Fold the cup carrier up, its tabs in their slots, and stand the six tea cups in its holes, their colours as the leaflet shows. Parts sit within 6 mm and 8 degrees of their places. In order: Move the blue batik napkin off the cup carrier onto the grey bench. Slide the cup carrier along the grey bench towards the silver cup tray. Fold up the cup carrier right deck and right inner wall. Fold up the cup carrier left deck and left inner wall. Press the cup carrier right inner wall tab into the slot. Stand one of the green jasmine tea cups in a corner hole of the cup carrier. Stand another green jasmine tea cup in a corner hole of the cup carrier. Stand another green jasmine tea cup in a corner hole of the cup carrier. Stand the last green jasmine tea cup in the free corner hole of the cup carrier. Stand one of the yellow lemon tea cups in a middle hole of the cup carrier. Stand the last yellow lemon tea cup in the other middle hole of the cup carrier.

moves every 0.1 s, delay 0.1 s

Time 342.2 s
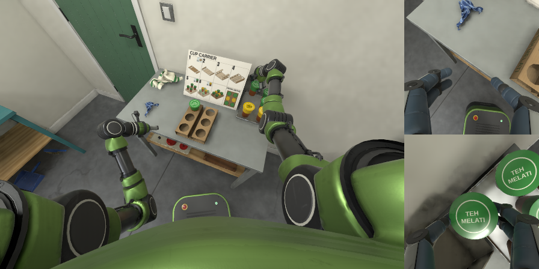C560 R591652441509596525551517416057t500465645i512540647m488539647e573610329 L424656351492587549599500515069t500544644i512457645m488458645e439653252 E494560

R485453456500496500500
R479474438500494500500
R475487430499494500500
R468496429499493500500
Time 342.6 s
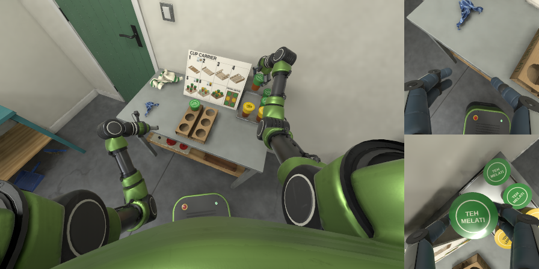C560 R586636427509596527555518418057t500465645i512540647m488539647e571623319 L424656351492587549599500515069t500544644i512457645m488458645e439653252 E494560

R460499434499492500500
R449501443499492500500
R439500454499491501500
R431500467499491501500
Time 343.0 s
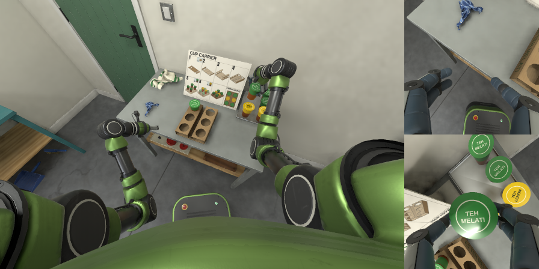C560 R574636408507596527561518423057t500465645i512540647m488539647e566634309 L424656351492587549599500515069t500544644i512457645m488458645e439653252 E494560

R426500477499491500500
R424501486499492500500
R423500491499492500500
R423500493499493501500
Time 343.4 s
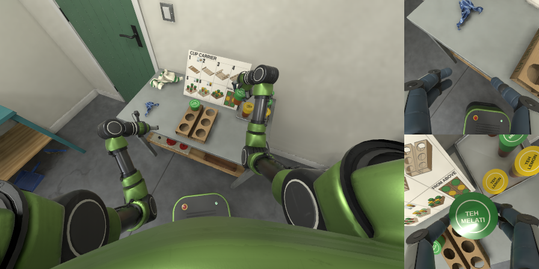C560 R547636398504596527569517430057t500465645i512540647m488538647e554639303 L424656351492587549599500515069t500544644i512457645m488458645e439653252 E494560

R423500494500493501500
R428510495500493500500
R437522495500494500500
R458537496
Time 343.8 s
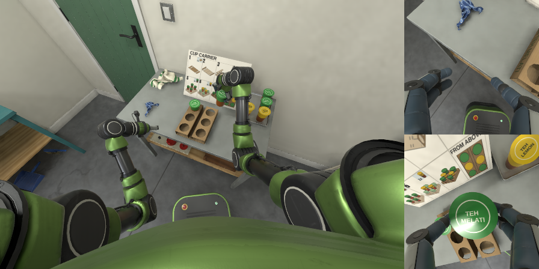C560 R521639397502596527575517435057t500465645i512540647m488538647e544639302 L424656351492587549599500515069t500544644i512457645m488458645e439653252 E494560

R479543497
R494533498501499501500
hold
R500504499
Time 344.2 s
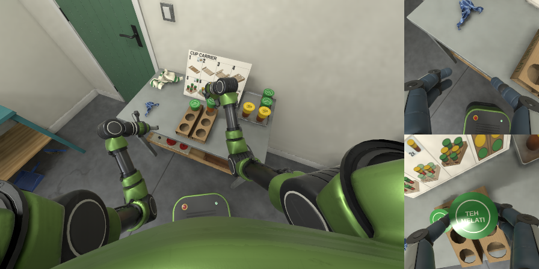C560 R513651396501596527576517437057t500465645i512540647m488538647e543642296 L424657351492587549599500515069t500544644i512457645m488458645e439653252 E494560

hold
hold
hold
hold
R501498499
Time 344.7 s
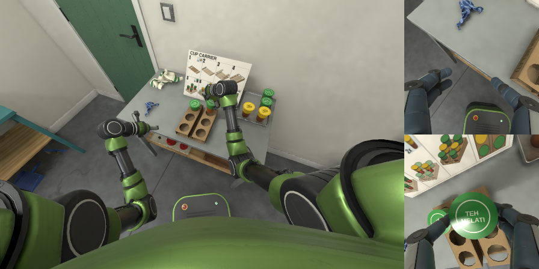C560 R513652396500596527576517438057t500465645i512540647m488538647e543642296 L424657351492587549599500515069t500544644i512457645m488458645e439653252 E494560

R502498499
hold
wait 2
R499507500497500497500
R497516501494500494500
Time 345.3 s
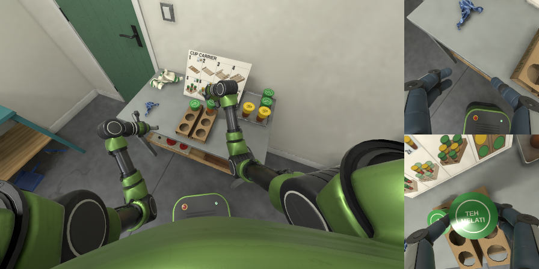C560 R513652396500596527576517438057t500465645i512540647m488538647e543642296 L424656351492587549599500515069t500544644i512457645m488458645e439653252 E494560

R497525501494500494500
R498528499
R500525498
R501520498
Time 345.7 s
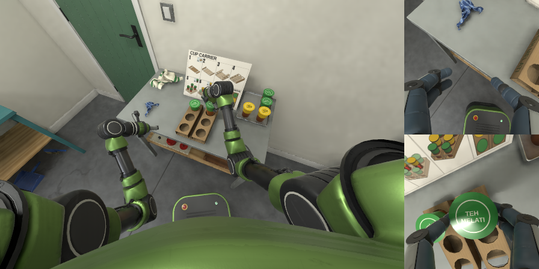C560 R513661397506598521577509437057t500465645i512540647m488538647e542642296 L424657351492587549599500515069t500544644i512457645m488458645e439653252 E494560

R501516499
R500512499
R500508499
R500503499
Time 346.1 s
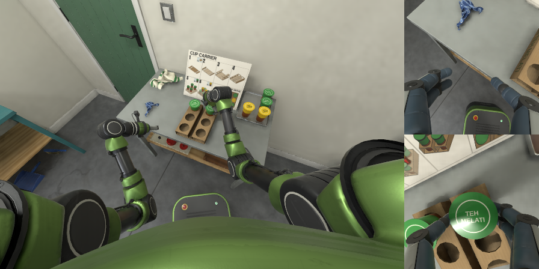C560 R513666397506598521577509437057t500465645i512540647m488538647e543643295 L424656351492587549599500515069t500544644i512457645m488458645e439653252 E494560

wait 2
R500499499t500511498i500487498m500490498
Rt500504500i500496500m500497500
Rt500499500i500501500m500501500
Rt500498500i500502500m500502500
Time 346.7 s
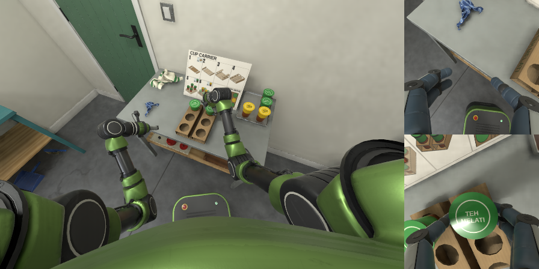C560 R513667397506598521577509437058t500464645i512540647m488539647e543643295 L424656351492587549599500515069t500544644i512457645m488458645e439653252 E494560

Rt500497500i500503500m500503500
Rt500496500i500504500m500504500
Rt500486500i500511500m500512500
Rt500483501i500514500m500514500
Ri500509500m500510500
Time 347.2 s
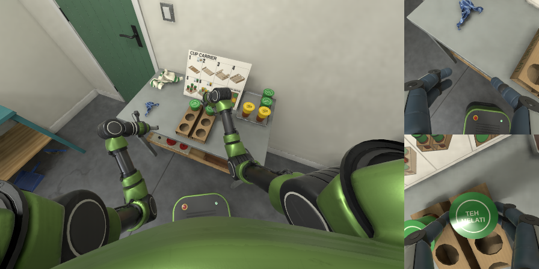C560 R513667397506598521577509437076t500454645i512548647m488547647e543643295 L424657351492587549599500515069t500544644i512457645m488458645e439653252 E494560

Rt500493500
hold
hold
R501496499m500501500
R501478499
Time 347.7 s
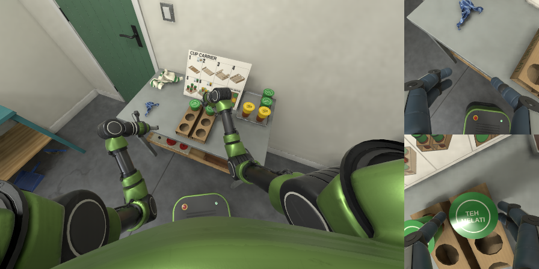C560 R513667397506598521577509437093t500444645i512555647m488554647e543643295 L424657351492587549599500515069t500544644i512457645m488458645e439653252 E494560

R505459500
R524452504499503501500
R547459508497505502500
R568475511496508502500
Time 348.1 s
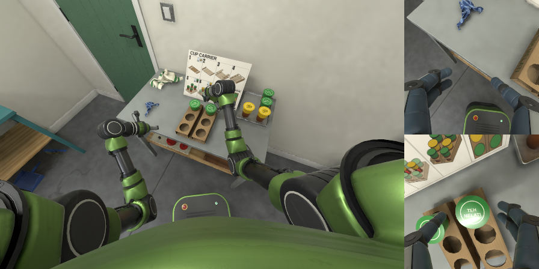C560 R519654398506598520575509435094t500444645i512555647m488555647e544640300 L424657351492587549599500515069t500544644i512457645m488458645e439653252 E494560

R579489513495509502500
R584497513495509502500
R585499512495509502500
R586499512495510503500
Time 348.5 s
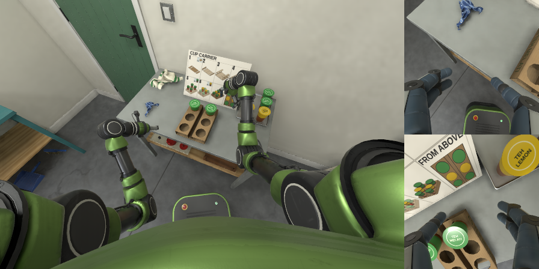C560 R543651402505599515569507428094t500444645i512555647m488555647e552638304 L424656351492587549599500515069t500544644i512457645m488458645e439653252 E494560

R586498511495510502500
R586498512495510502500
R586499512495510502500
R585499512495510502500
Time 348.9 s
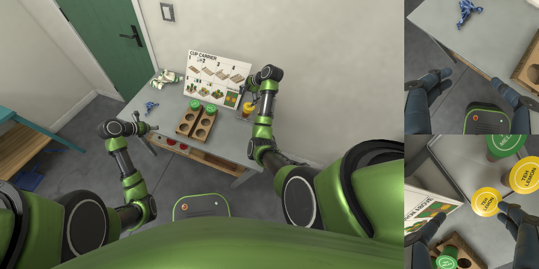C560 R576651407503600507558504419094t500444645i512555647m488555647e567631312 L424656351492587549599500515069t500544644i512457645m488458645e439653252 E494560

R583499512495509502500
R574503511496508502500
R561507509497507502500
R538507505498505501500
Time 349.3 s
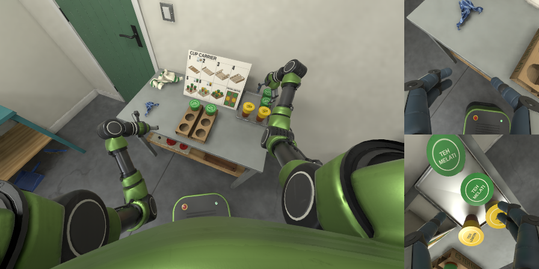C560 R600652411500600501551501414094t500444645i512555647m488555647e577623317 L424656351492587549599500515069t500544644i512457645m488458645e439653252 E494560

hold
hold
hold
hold
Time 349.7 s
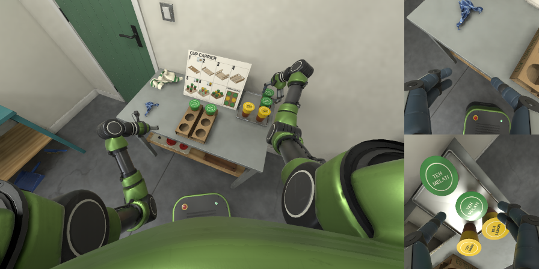C560 R607653412499600500548500412094t500444645i512555647m488555647e582618319 L424656351492587549599500515069t500544644i512457645m488458645e439653252 E494560

hold
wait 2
R498499499
hold
hold
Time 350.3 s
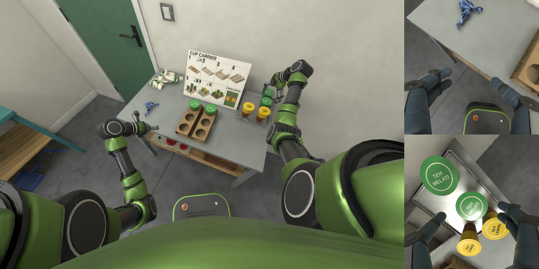C560 R607653412500600500548500412094t500444645i512555647m488555647e582619319 L424656351492587549599500515069t500544644i512457645m488458645e439653252 E494560

hold
R497512498
R496525497
R496535497
R498534498
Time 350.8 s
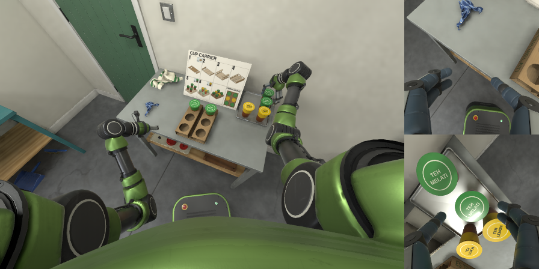C560 R606659412500600500548500412094t500444645i512555647m488555647e581621318 L424656351492587549599500515069t500544644i512457645m488458645e439653252 E494560

R499524499
hold
R499502499
hold
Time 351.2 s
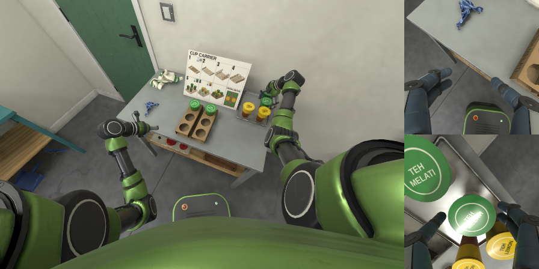C560 R606667411500600500548500412094t500444645i512555647m488555647e581622317 L424656351492587549599500515069t500544644i512457645m488458645e439653252 E494560

hold
hold
Rt500509500i500493500m500492500
Rt500512500i500489500m500489500
Rt500512500i500489500m500489500
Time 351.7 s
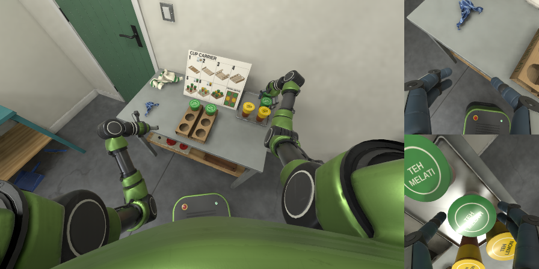C560 R606667411500600500548500412086t500448645i512552647m488551647e581622317 L424656351492587549599500515069t500544644i512457645m488458645e439653252 E494560

Rt500512500i500489500m500489500
Rt500512500i500489500m500489500
Rt500502500i500493500m500493500
Rt500504499i500497499m500497499
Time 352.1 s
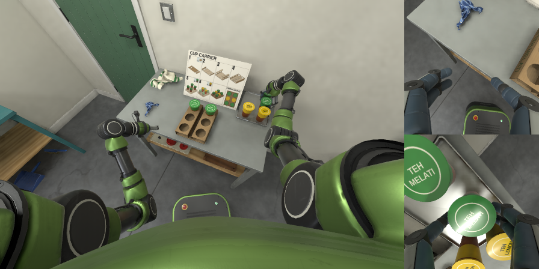C560 R606667411500600500548500412061t500461646i512540647m488540647e581622317 L424656351492587549599500515069t500544644i512457645m488458645e439653252 E494560

Rt500510498i500493499m500495499
Rt500517496i500489498m500491498
Rt500516497i500488498m500490498
R500487499t500517497i500485498m500487498
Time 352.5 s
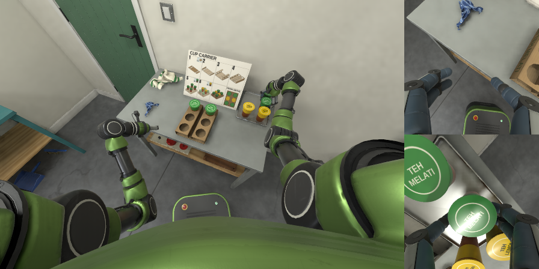C560 R606667411500600500548500412057t500464645i512539647m488537646e581622317 L424656351492587549599500515069t500544644i512457645m488458645e439653252 E494560

R500468499
R500446499i500484498
R498432499
R487432497500498500500
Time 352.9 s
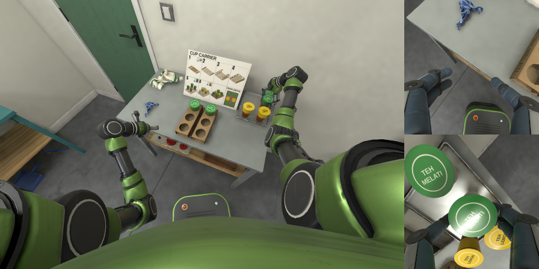C560 R606659411500600500548500412056t500464645i512539647m488537646e581621318 L424656351492587549599500515069t500544644i512457645m488458645e438653252 E494560

R469442493500495500500
R451460489500492500500
R438479486500490500500
R430491483499488500500
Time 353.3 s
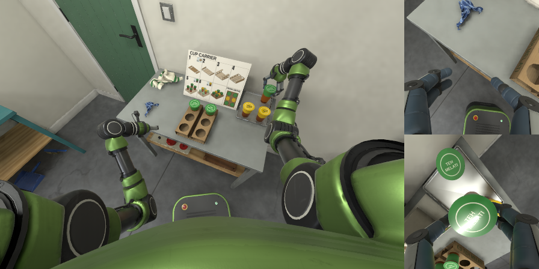C560 R598639410500600501552501414056t500464645i512539647m488536646e579619321 L424656351492587549599500515069t500544644i512457645m488458645e438653252 E494560

R428497479499488500500
R429498476499488500500
R431499472500488501500
R432499468500488501500
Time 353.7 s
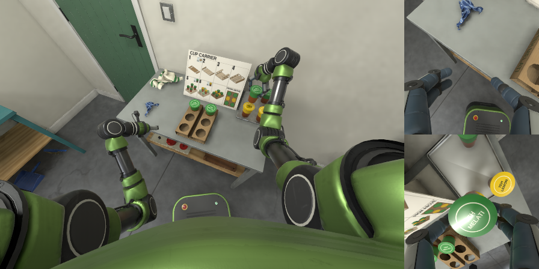C560 R574637404500600500563500422056t500464645i512539647m488536646e568625317 L424656351492587549599500515069t500544644i512457645m488458645e439653252 E494560

R433499464500487501500
R435499461499487500500
R436499459499487500500
R437499458499488500500
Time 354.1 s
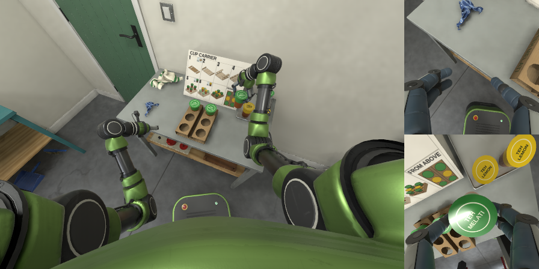C560 R548637391500600501575500434056t500464645i512539647m488536646e556634309 L424656351492587549599500515069t500544644i512457645m488458645e439653252 E494560

R437498457500488500500
R438498457500488500500
R438497457499488501500
R438498457499488501500
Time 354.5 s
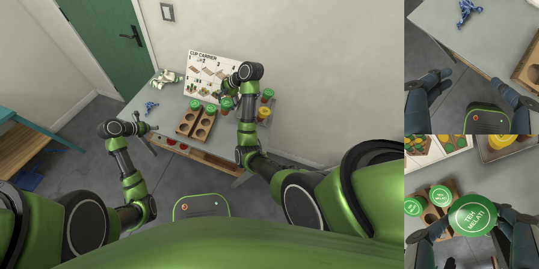C560 R527636376501600501584500446056t500464645i512539647m488536646e547639302 L424656351492587549599500515069t500544644i512457645m488458645e439653252 E494560

R437499457499488501500
R440507458500488500500
R446519462500489500500
R459532471500492500500
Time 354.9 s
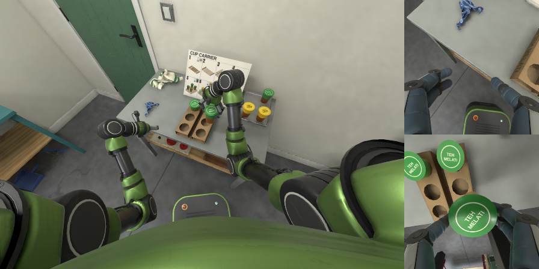C560 R508637364500600500590500457056t500464645i512539647m488536646e541641297 L424657351492587549599500515069t500544644i512457645m488458645e439653252 E494560

R477542484499495501500
R491539493
R499525498
hold
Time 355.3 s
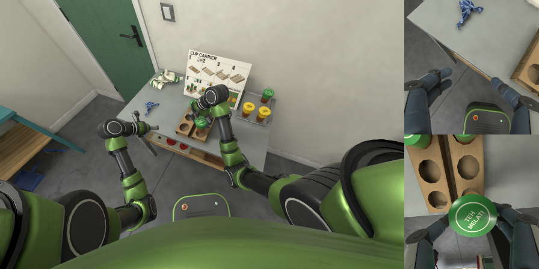C560 R497651357500600500593500464056t500464645i512539647m488536646e540646286 L424657351492587549599500515069t500544644i512457645m488458645e439653253 E494560

hold
hold
hold
hold
hold
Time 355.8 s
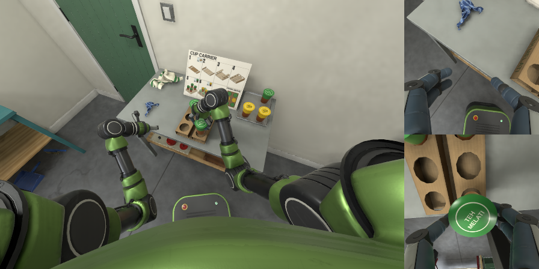C560 R497652357500600500593500464056t500464645i512539647m488536646e540646285 L424657351492587549599500515069t500544644i512457645m488458645e439653252 E494560

R502499499
hold
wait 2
R500512499501500499500
R499525499
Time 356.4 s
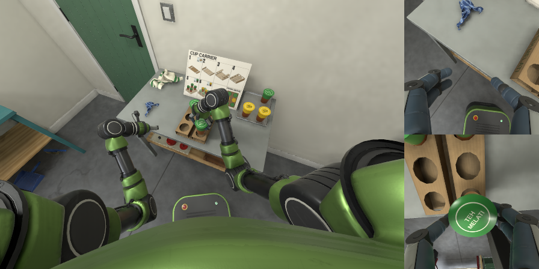C560 R498652357500600500593500464056t500464645i512539647m488536646e540647285 L424657351492587549599500515069t500544644i512457645m488458645e439653252 E494560

R499534498501500498500
R499533499
R499528499501500499500
R499520499
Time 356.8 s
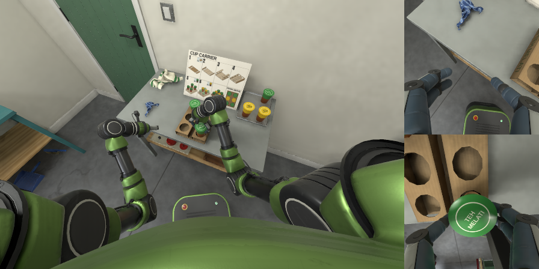C560 R497663357502600500593499464056t500464645i512539647m488536646e542649279 L424657351492587549599500515069t500544644i512457645m488458645e439653253 E494560

R500512499
hold
hold
hold
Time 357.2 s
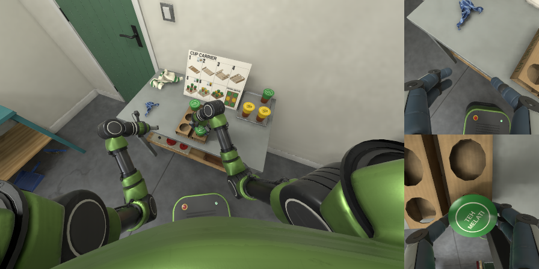C560 R497667357502600501593499464056t500464645i512539647m488536646e543649278 L424656352492587549599500515069t500544644i512457645m488458645e439653253 E494560

R500499499
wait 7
Rt500511498i500489498m500491499
Rt500503500i500497500m500497500
Rt500499500i500501500m500501500
Rt500498500i500502500m500502500
Rt500497500i500503500m500503500
Rt500495500i500504500m500504500
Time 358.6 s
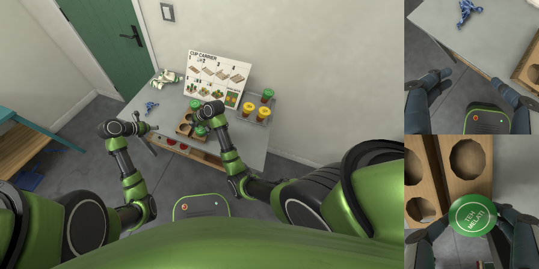C560 R497667357502600501593499464060t500462645i512541647m488538646e543649278 L424657351492587549599500515069t500544644i512457645m488458645e439653253 E494560

Rt500486500i500512500m500513500
Rt500484501i500514500m500515500
Ri500510500
hold
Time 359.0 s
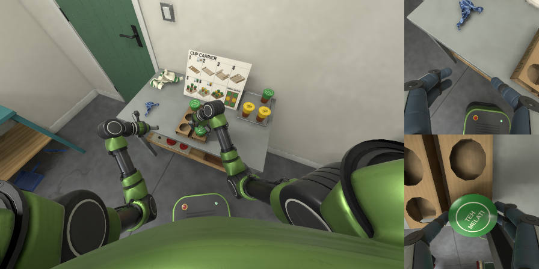C560 R497667357502600501593499464087t500448646i512553647m488551647e543649278 L424657351492587549599500515069t500544644i512457645m488458645e439653253 E494560

hold
Rt500499500
R501495499m500501500
R501477499
R506459503501501499500
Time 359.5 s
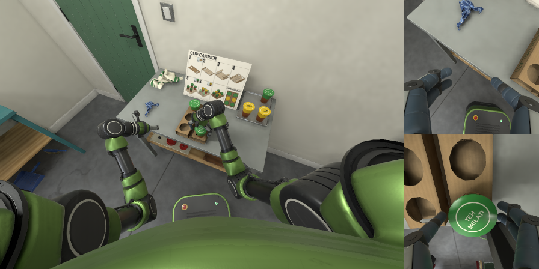C560 R497667356502600501593498464093t500445646i512555647m488554647e543649278 L424657351492587549599500515069t500544644i512457645m488458645e439653253 E494560

R523454514502505498500
R542462526503509497500
R558477536504512496500
R567488542505514495500
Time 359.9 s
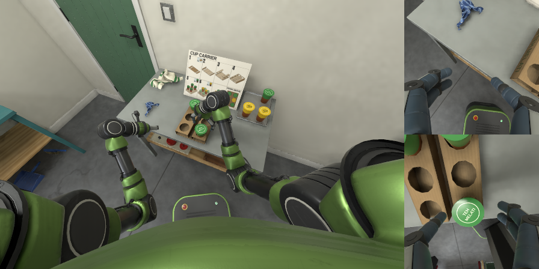C560 R506653362504600504591498458093t500444646i512555647m488555647e543646287 L424657352492587549599500515069t500544644i512457645m488458645e439653253 E494560

R571496544505515495500
R572499544505515495500
R572500544505515494500
R572500544506515494500
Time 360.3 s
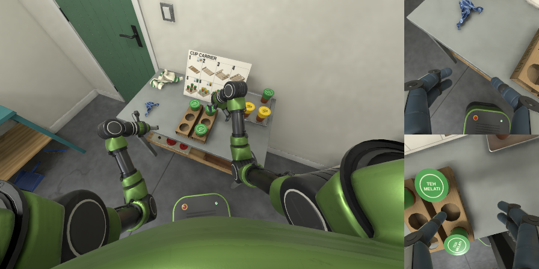C560 R527651376510599507583496444093t500444646i512555647m488555647e547644292 L424656351492587549599500515069t500544644i512457645m488458645e439653252 E494560

R572500545506515494500
R572500546506515494500
R571499547506515494500
R571499546506515494500
